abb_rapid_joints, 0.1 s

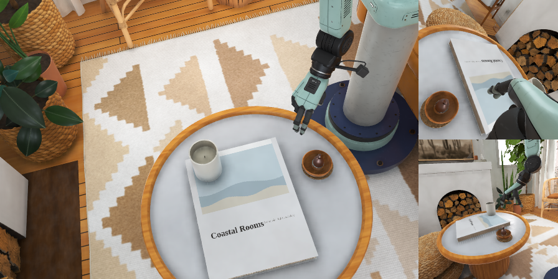R joints -27 61 5 124 -5 -41 -8, 356 242 580, 1 0 -100, 77 64 0, 96, tips 15 -13 123, 24 106 124, 7 106 125, -10 40 66, -21 39 59. Camera 661 868 1581, 0 -53 -85, -97 21 -13
MoveAbsJ [-26.7,60.9,4.7,123.7,-4.7,-41.1,-7.8], vmax, fine, tool0;
g_MoveTo 96.0;
Set_thumb [14.9,-12.5,122.6];
Set_index [23.9,105.6,124.3];
Set_middle [6.7,105.8,125.4];
Set_ring [-9.6,40.0,65.6];
Set_little [-21.2,38.8,59.4];

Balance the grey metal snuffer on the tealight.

MoveAbsJ [-21.8,60.1,3.7,125.4,-10.4,-41.7,-7.2], vmax, fine, tool0;
Set_thumb [14.8,-12.8,123.4];
Set_index [23.8,105.7,124.6];
Set_middle [6.7,106.1,125.4];
Set_ring [-9.7,39.5,64.8];
Set_little [-21.0,38.8,59.6];
